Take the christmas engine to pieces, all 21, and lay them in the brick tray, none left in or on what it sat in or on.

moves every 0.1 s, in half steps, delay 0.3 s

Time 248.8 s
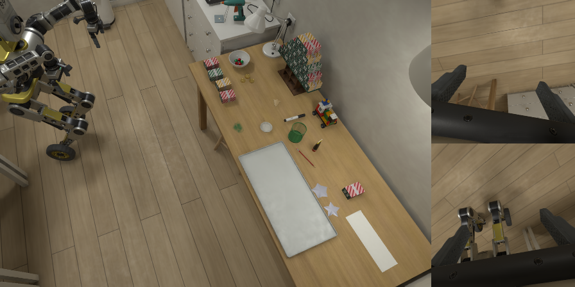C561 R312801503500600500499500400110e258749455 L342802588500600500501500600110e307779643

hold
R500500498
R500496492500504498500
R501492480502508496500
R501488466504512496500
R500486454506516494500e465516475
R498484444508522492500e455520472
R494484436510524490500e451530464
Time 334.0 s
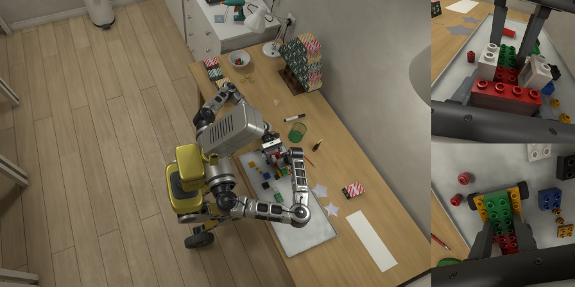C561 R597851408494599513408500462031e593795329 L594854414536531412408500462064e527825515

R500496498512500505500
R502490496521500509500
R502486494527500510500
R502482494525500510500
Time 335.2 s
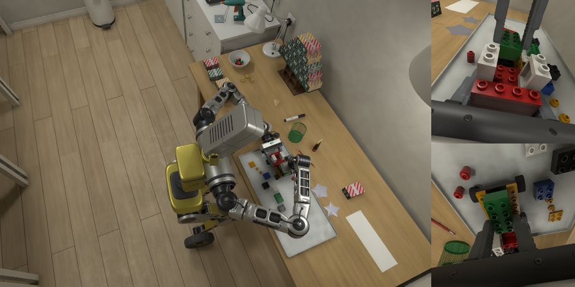C561 R597844406487594532408500462031e590796318 L594854414536531412408500462064e527825515

R497480450496500498500
R497474422494500498500
R496476404490500497500
R495482393490500497500
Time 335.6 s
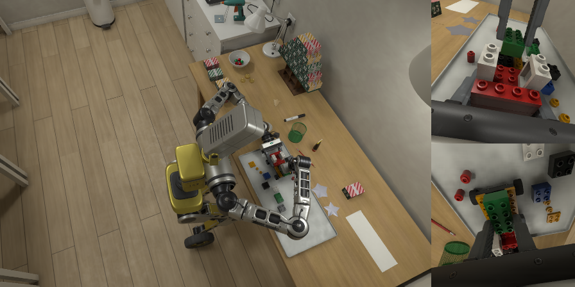C561 R597842403487594532408500462031e590796316 L594854414536531412408500462064e527825515

R495490391488500497500
R495496391488500495500
R497502392488500495500e438504432
R499514390488500497500e436504440
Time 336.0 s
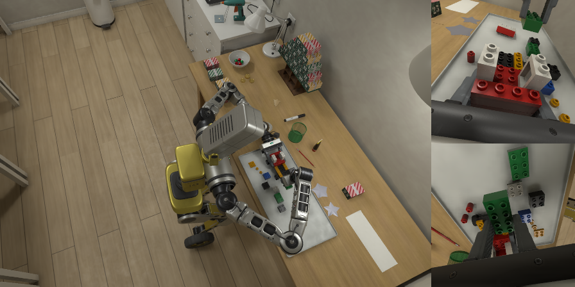C561 R596838382490596526407500462031e581795302 L594854414536531412408500462064e527825515

R499526394488500497500
R498546406490500497500
R499562422492498498500
R499568450494500498500
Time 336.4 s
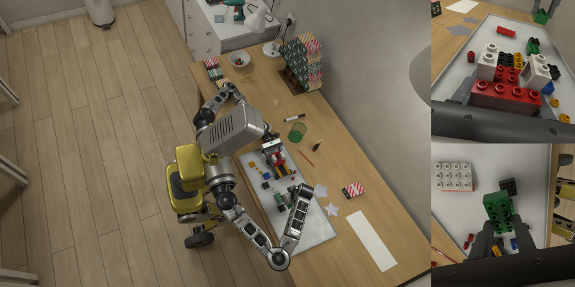C561 R596840355493598517407500462031e564797284 L594854414536531412408500462064e527825515

R500562476
R501546492498500500500
R500532498
R500516500
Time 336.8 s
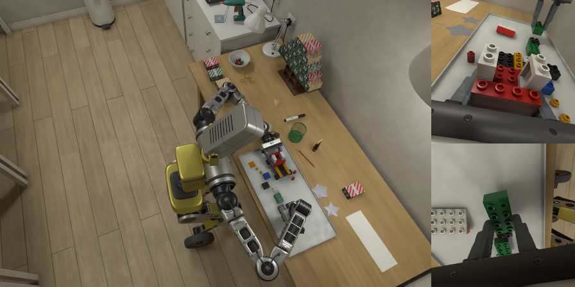C561 R595853344494599513407500462031e556801279 L594854414536531412408500462064e527825515

hold
hold
R500502500500500500514
R500502500500500500508
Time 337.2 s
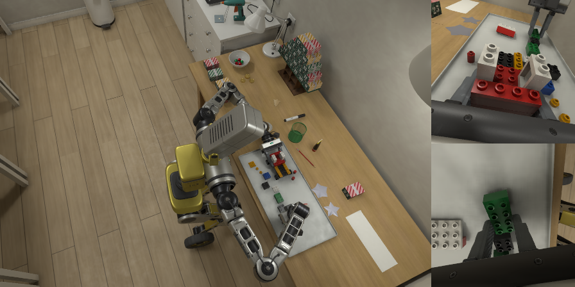C561 R595858343494599513408500462031e556802278 L594854414536531412408500462064e527825515

R500502500
hold
R500486502
R502464506
R500448526498500498500
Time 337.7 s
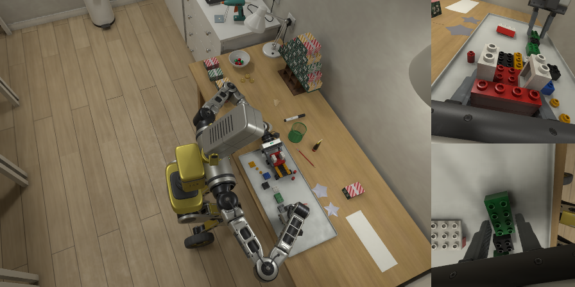C561 R595858343494599513408499462039e556802278 L594854414536531412408500462064e527825515

R498448558496500498500
R497458584494500498483e571474549
R496470594492500498500
R496482596492500498500
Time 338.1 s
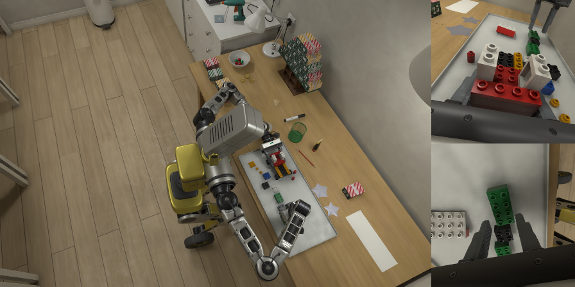C561 R595852346495599512408500462039e558801279 L594854414536531412408500462064e527825515

R498492600494500498500
R500498600494500496500
R498502600494500496500e560482596
R496508600494500498500e552484601
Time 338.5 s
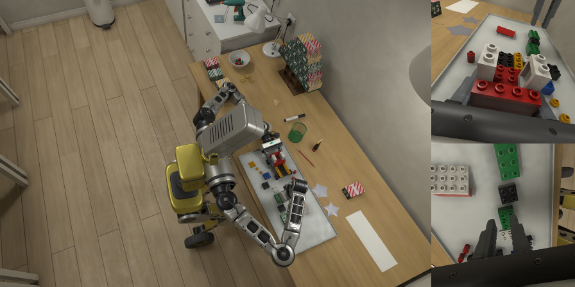C561 R594845365497600507408500462022e574796293 L594854414536531412408500462064e527825515

R496514600496500498500e542490599
R496520588498500498500e531500586
R496526566
R497528540
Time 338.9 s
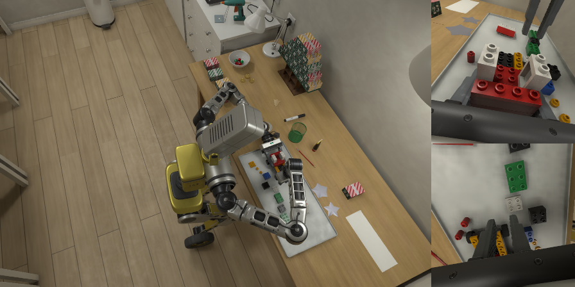C561 R594846390499600501408500462022e590792320 L594854414536531412408500462064e527825515

R499526516
R500518504
R500510500
hold
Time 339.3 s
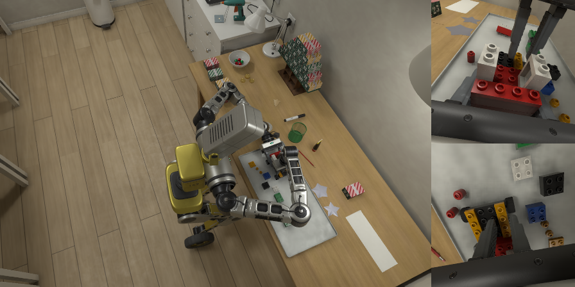C561 R593851402500600500408500462022e593794330 L594854414536531412408500462064e527825515

hold
hold
R498500500
R496498500498500500478
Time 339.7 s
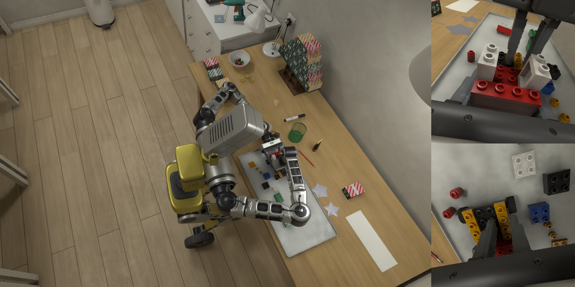C561 R593853402500600501408500462022e593795330 L594854414536532412408500462064e527825515

hold
hold
hold
R500500500504500502500
R500496498516500507500
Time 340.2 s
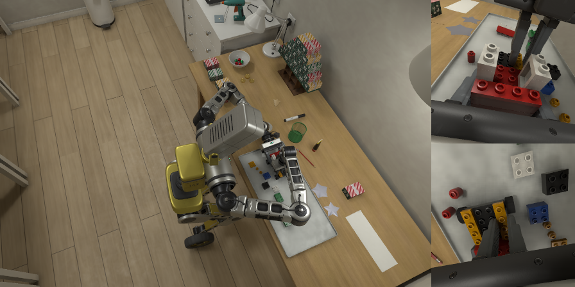C561 R593852402500600500407500462015e593794330 L594854414536531412408500462064e527825515

R500488496525500510500
R500476496520500507500
R498470496
R498474500
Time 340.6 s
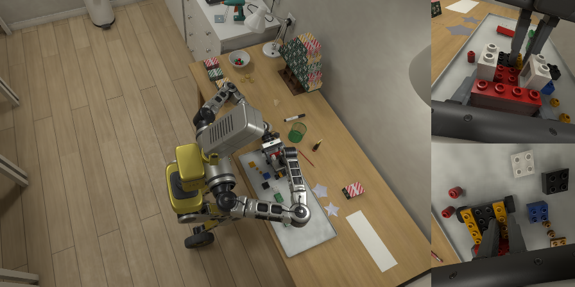C561 R593852402498600505408500462015e593795327 L594854414536531412407500462064e527825515

R500488498500500500500
hold
hold
R478492499498500500500
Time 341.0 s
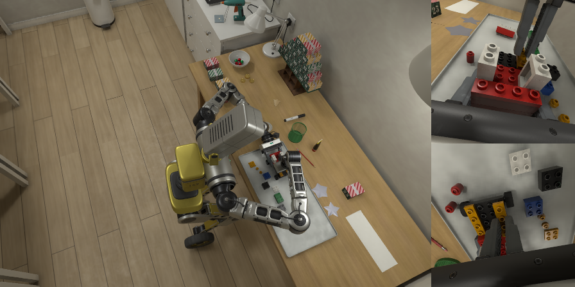C561 R592847402495599514408501462009e591795322 L594854413536531412408500462063e527825515

R452482493496500498500
R427486487490500495500
R411502484486500495500
R409528486486500495500
